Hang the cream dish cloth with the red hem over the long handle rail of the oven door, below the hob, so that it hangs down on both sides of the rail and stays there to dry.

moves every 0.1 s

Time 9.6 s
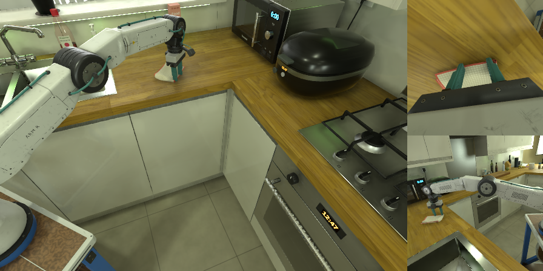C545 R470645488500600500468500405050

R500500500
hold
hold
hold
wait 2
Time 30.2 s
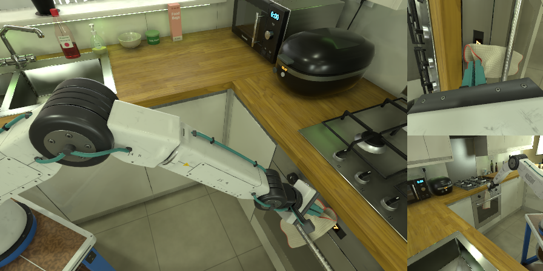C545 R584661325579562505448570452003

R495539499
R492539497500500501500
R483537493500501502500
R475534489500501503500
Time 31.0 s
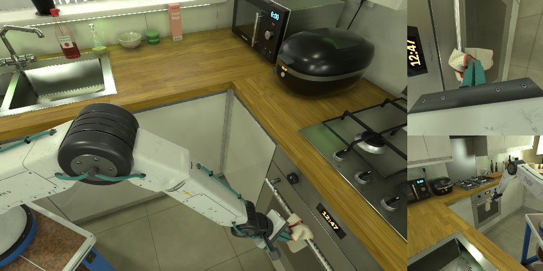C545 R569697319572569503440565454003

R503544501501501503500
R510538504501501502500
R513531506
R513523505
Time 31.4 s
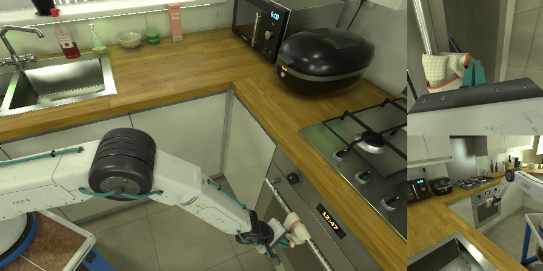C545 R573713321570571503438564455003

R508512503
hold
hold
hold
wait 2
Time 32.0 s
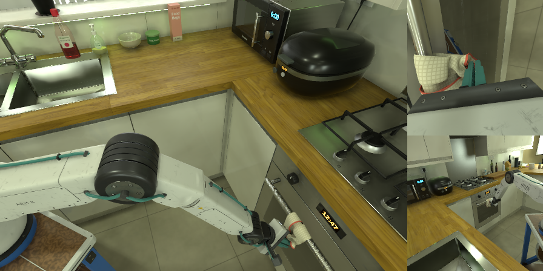C545 R575715321571571503438564455003

R495491498
R490481496
R487470495
R487464495499500499500
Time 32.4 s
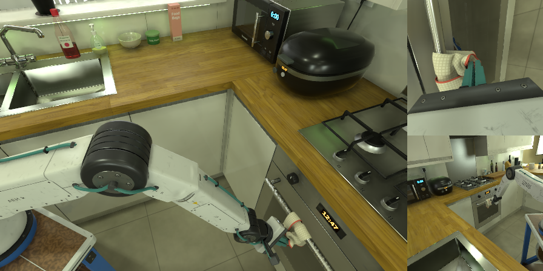C545 R570705320571570503438564455003

R493459497499499498500
R500459500500499498500
R508460503500499497500
R515463506499499496500
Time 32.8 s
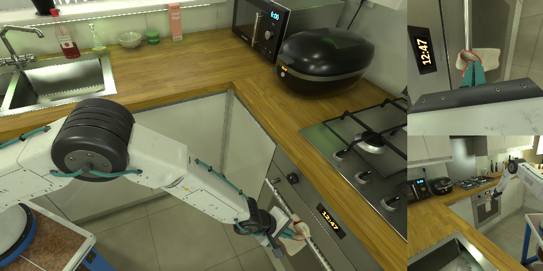C545 R571687320574567504442567453003

R522472509499499496500
R527480511500498495500
R525488510500498496500
R521490508500499497500
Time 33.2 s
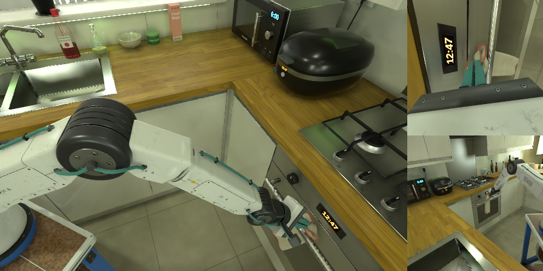C545 R582679324578563505447570451003

R512495504500500498500
hold
hold
hold
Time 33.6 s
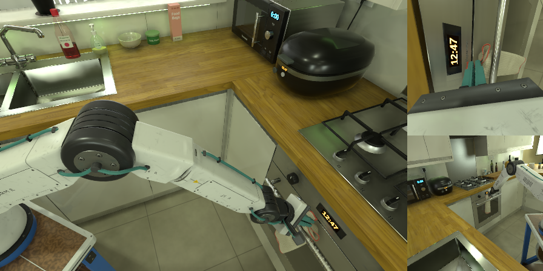C545 R584678325579562505448570452003

hold
hold
hold
hold
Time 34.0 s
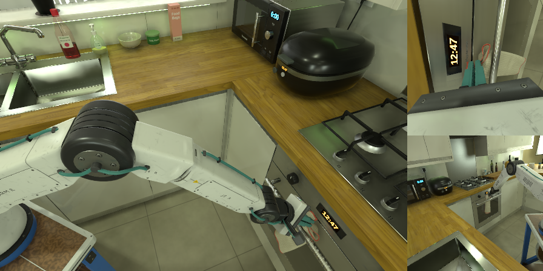C545 R584678325579562505448570452003

hold
hold
hold
hold
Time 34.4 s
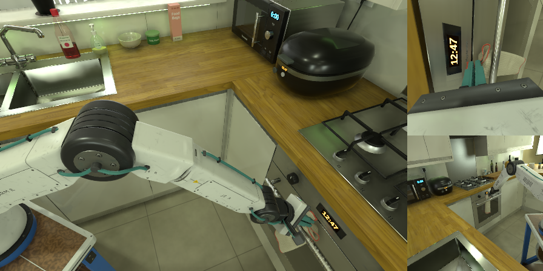C545 R584678325579562505448570452003

hold
hold
hold
hold
R489505496500500501500
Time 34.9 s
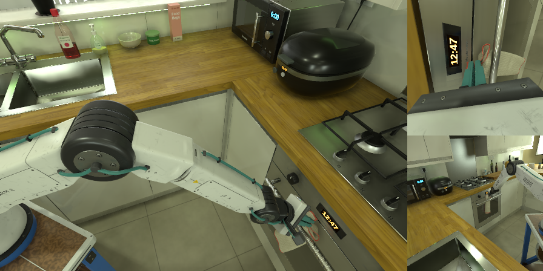C545 R584678325579562505448570452003

R479511492500501503500
R473519489501502504500
R471528489501502505500
R480537492500502506500
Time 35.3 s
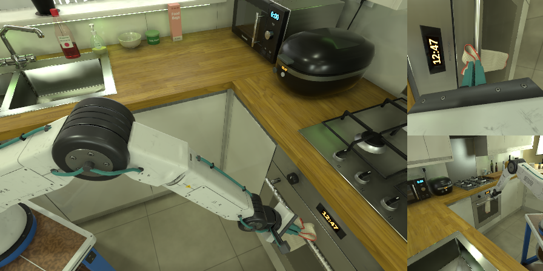C545 R573686321575566504443568453003

R492543497500501506500
R501544501501501504500
R508539503501501502500
R511531505501500501500
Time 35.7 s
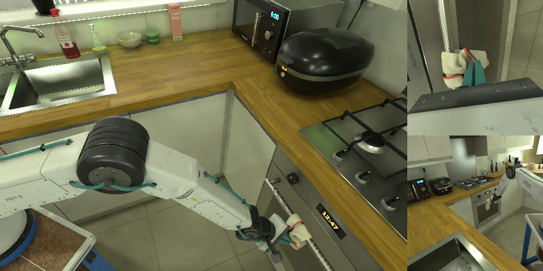C545 R573705321571570503438564455003

R511522505
R507510503
hold
R500499500
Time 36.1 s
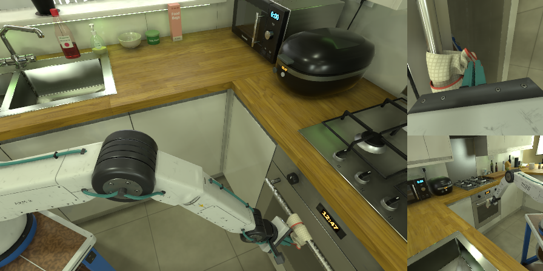C545 R576711322571571504438565455003

hold
R500500500
hold
hold
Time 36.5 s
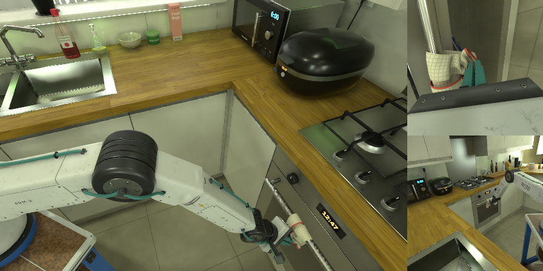C545 R576711322571571504438565455003

hold
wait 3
R499500500500500500540
hold
R499499499
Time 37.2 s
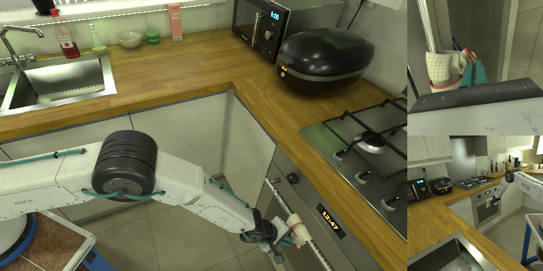C545 R576711322571570504438565455021

R498499499
R498499499
R496499499
R487496495
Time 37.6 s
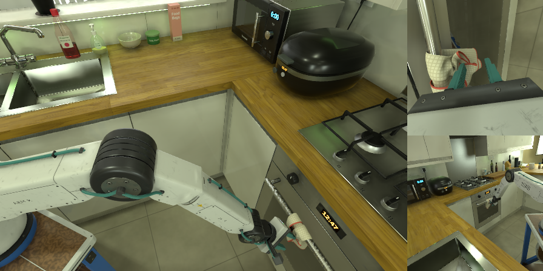C545 R574711321571570504438565455043

R478491491499500501500
R470481488499501502500
R466471487499502504500
R471461488500502507500
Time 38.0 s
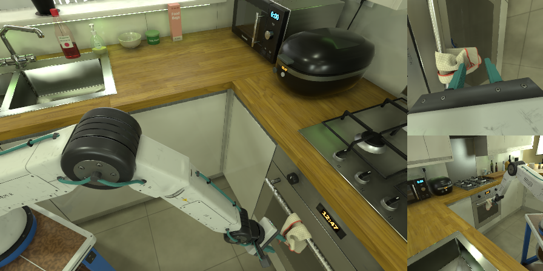C545 R560700316568574502435561455043

R478458491501502508500
R483463493500502507500
R488473495500501506500
R494486497
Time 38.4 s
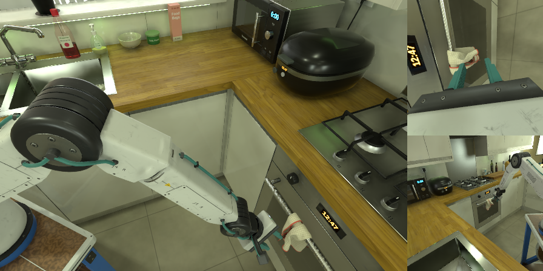C545 R554686314561579501428555457043

hold
R500500500
hold
hold
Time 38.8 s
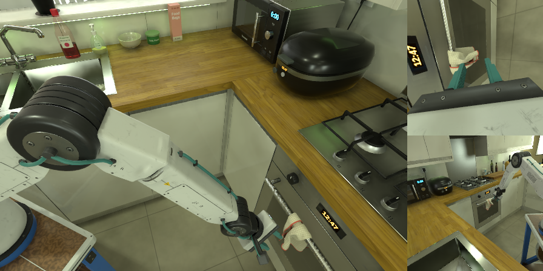C545 R554686313560580501428555457043

hold
hold
hold
hold
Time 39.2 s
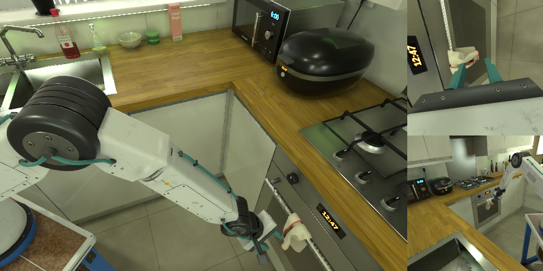C545 R554686313560580501428555457043

hold
hold
hold
hold
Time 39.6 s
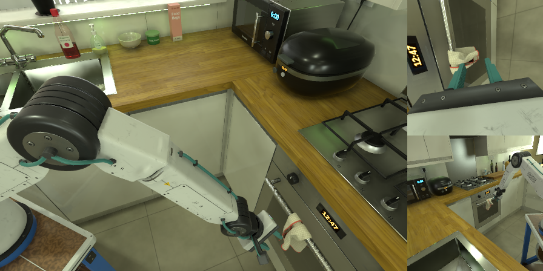C545 R554686313560580501428555457043

hold
hold
hold
hold
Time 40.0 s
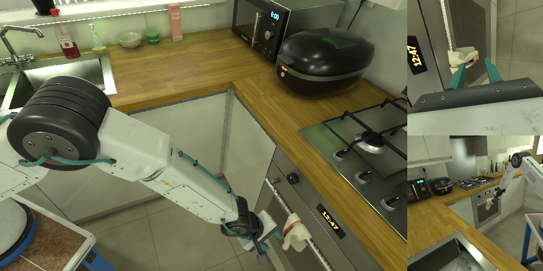C545 R554686313560580501428555457043

hold
hold
hold
hold
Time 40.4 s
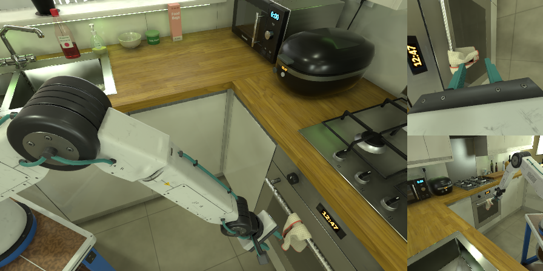C545 R554686313560580501428555457043

hold
hold
hold
hold
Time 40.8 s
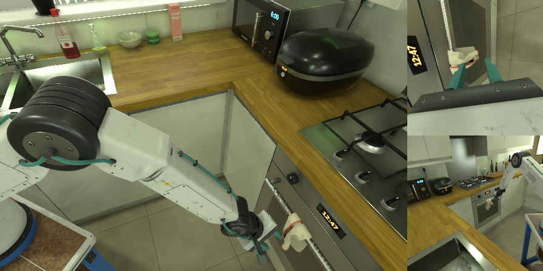C545 R554686313560580501428555457043

done
